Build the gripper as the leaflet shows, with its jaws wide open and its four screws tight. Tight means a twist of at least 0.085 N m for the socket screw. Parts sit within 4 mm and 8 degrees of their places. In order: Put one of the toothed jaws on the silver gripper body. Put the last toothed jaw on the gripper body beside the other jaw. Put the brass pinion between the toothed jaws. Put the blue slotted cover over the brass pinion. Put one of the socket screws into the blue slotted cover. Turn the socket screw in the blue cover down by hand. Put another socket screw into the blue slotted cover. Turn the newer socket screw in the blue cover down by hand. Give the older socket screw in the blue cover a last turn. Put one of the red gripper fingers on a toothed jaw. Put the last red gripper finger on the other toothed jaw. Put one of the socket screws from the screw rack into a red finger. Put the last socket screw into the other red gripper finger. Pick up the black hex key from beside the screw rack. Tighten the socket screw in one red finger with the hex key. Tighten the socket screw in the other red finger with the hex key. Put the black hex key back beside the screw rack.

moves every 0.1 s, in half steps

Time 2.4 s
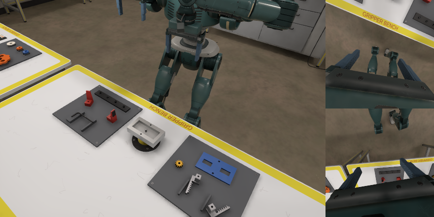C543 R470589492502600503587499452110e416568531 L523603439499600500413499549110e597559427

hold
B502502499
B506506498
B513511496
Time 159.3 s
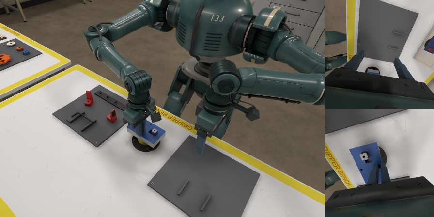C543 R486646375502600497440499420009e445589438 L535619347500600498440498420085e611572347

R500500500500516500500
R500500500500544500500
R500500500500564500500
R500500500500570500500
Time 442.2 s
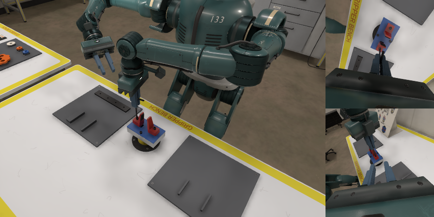C543 R456609415545547424414499449026e435579531 L481623386501600499459499409004e551565359

L502506500
hold
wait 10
L500498500500500500500
L500496500
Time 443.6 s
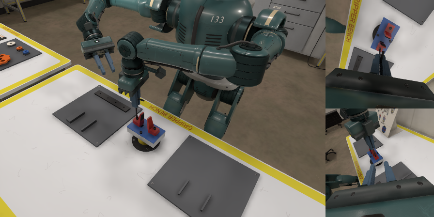C543 R456609415545547424414499449026e435579531 L481622387500600499459499409004e552565359

L500494500
L502492500
hold
L500498500
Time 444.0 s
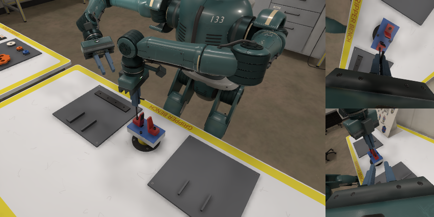C543 R456609415545547424414499449026e435579531 L481621386500600499459499409004e552564359

hold
hold
L500500500500482500500
L500500500500450500500
L498498500500428500500
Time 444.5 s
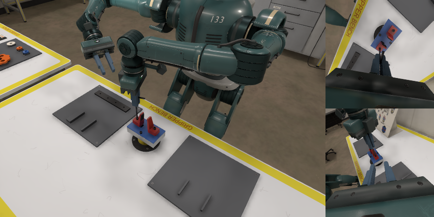C543 R456609415545547424414499449026e435579531 L481621386501600499482499402004e552564359

L498498500500422500500
L500500500500440500500
L500500500500470500500
hold
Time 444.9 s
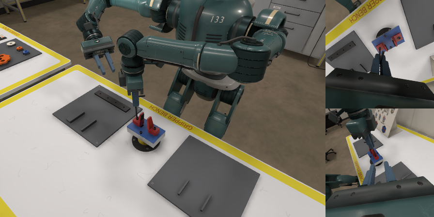C543 R456609415545547424414499449026e435579531 L481621386501600499517499401004e552562359

hold
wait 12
L502500500
hold
hold
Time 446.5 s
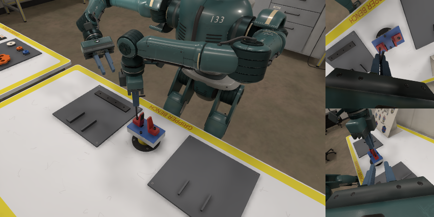C543 R456609415545547424414499449026e435579531 L481621386501600500516499401004e552562359

L502500500
hold
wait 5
L500502500
L500504500
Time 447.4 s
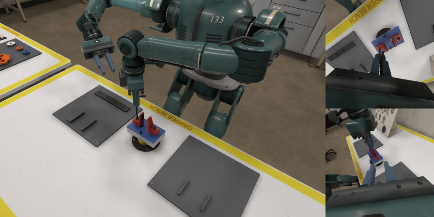C543 R456609415545547424414499449026e435579531 L482621386501600499516499401004e552562359

L500506500
L500506500
L500506500
L500506500
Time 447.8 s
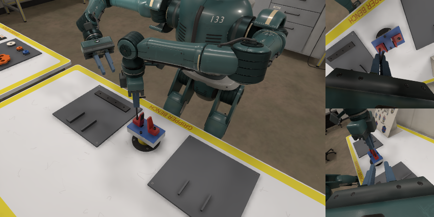C543 R456609415545547424414499449026e435579531 L482622386501600500516499401004e552563359

L500506500
L500506500
L500506500
L500506500
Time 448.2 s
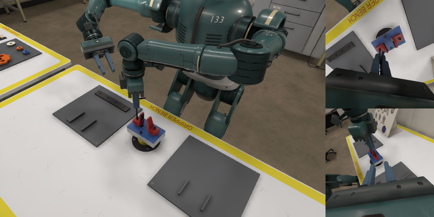C543 R456609415545547424414499449026e435579531 L482623386501600499516499401004e552563359

hold
L500506500
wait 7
L500504500
hold
hold
hold
hold
L500502500
hold
L500500500500502500500
L500500500500506500500
L500500500500510500500
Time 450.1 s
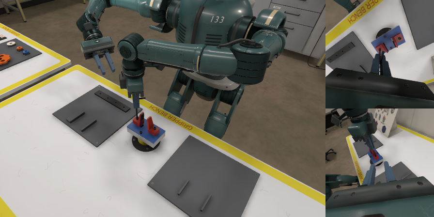C543 R456609415545547424414499449026e435579531 L481623386501600499514499401004e552563359

L500502500500512500500
L500502500500512500500
L500502498502512500500
L500502498502512500500
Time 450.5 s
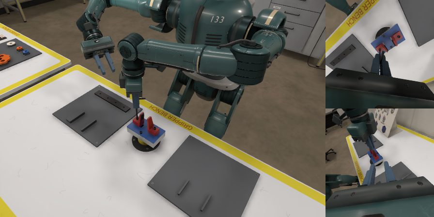C543 R456609415545547424414499449026e435579531 L481623386501600499507499400004e552564359

L500502500500512500500
L500500502498512500500
L500500500500512500500
L500500500500512500500
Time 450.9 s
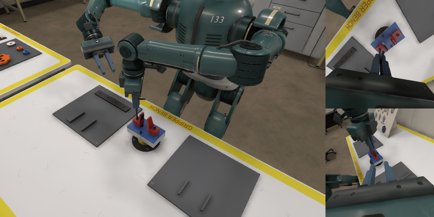C543 R456609415545547424414499449026e435579531 L481623386501600499498499400004e552564358

L500502500500510500500
L500502500500510500500
L500500500500512500500
L500500500500512500500
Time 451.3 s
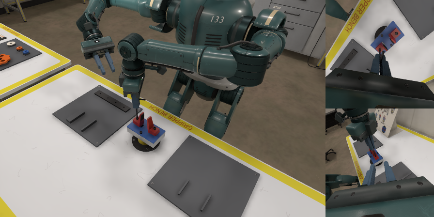C543 R456609415545547424414499449026e435579531 L481623386501600499488499401004e552565358

L500502500500512500500
L500502500500512500500
L500500500500512500500
L500500500500510500500
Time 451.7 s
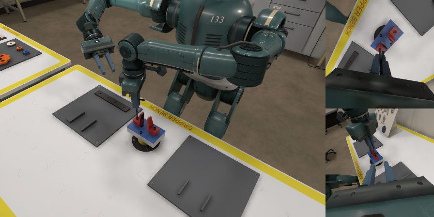C543 R456609415545547424414499449026e435579531 L481623386501600499480499402004e552565358

L500500500500510500500
L500502500500512500500
L500502500500512500500
L500502500500512500500
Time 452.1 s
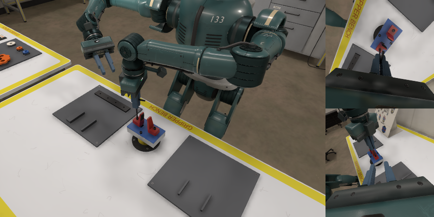C543 R456609415545547424414499449026e435579531 L481623386500600499472499404004e552565358

L500502500500512500500
L500502500500512500500
L500500500500512500500
L500500500500512500500
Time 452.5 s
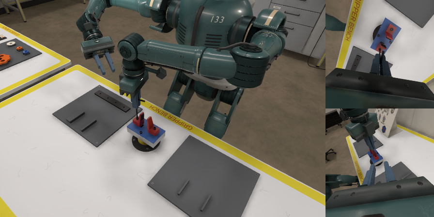C543 R456609415545547424414499449026e435579531 L481623386500600499464499407004e552565358

L500500500500510500500
L500502500500510500500
L500502500500512500500
L500502500500512500500
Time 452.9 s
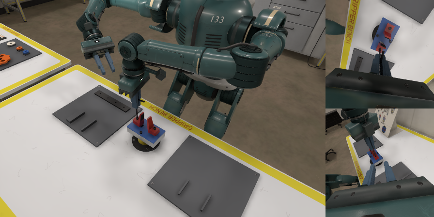C543 R456609415545547424414499449026e435579531 L481623387500600499455499411004e552566358

L500502498502512500500
L500500498502512500500
L500500500500510500500
L500502502498510500500
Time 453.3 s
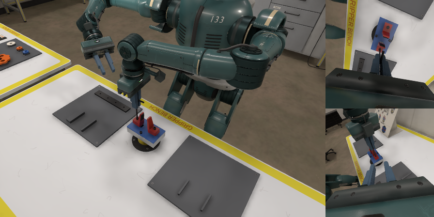C543 R456609415545547424414499449026e435579531 L481623387500600500448500415004e552566358

L500500502498512500500
L500500500500512500500
L500502498502512500500
L500502498502512500500
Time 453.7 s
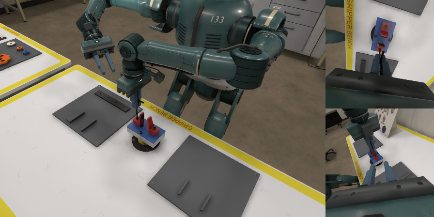C543 R456609415545547424414499449026e435579531 L481623387500600499441499419004e552566358

L500502500500512500500
L500500502498512500500
L500500502498512500500
L500502500500512498500
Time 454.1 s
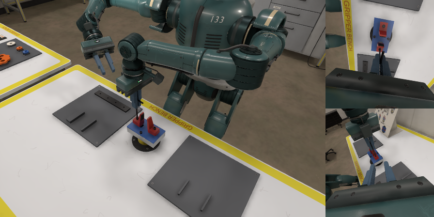C543 R456609415545547424414499449026e435579531 L481623387500600499434499425004e552566358

L500500498502510498500
L500500500500510500500
L500502500500512500500
L500502500500512500500
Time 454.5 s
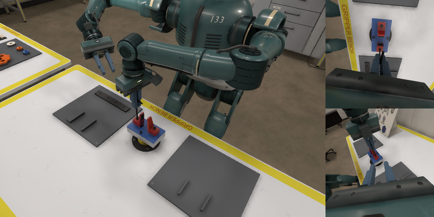C543 R456609415545547424414499449026e435579531 L481623387500600499427499432004e552567358

L500500500500512500500
L500500500500512500500
L500502500500512500500
L500502500500510500500
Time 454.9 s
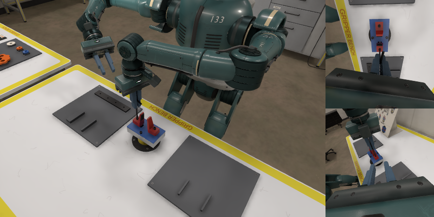C543 R456609415545547424414499449026e435579531 L481623387500600499421499438004e552567358

L500502500500510500500
L500500500500512500500
L500500500500512500500
L500502500500512500500
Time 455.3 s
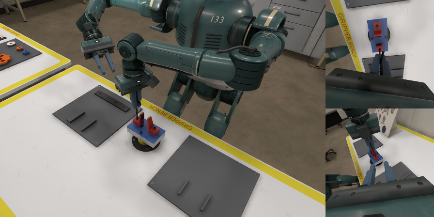C543 R456609415545547424414499449026e435579531 L481623387500600499416499445004e552567358

L500502500500512500500
L500500500500512500500
L500500500500512500500
L500500500500512500500
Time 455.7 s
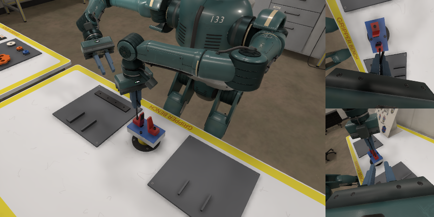C543 R456609415545547424414499449026e435579531 L481623387500600499412499453004e552567358

L500502500500510500500
L500502500500510500500
L500502500500512500500
L500500500500512500500
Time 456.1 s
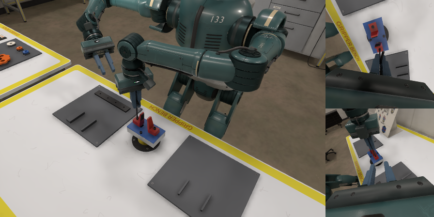C543 R456609415545547424414499449026e435579531 L481623387500600499408499461004e552568358

L500500500500512500500
L500502500500512500500
L500502500500512500500
L500500500500510500500
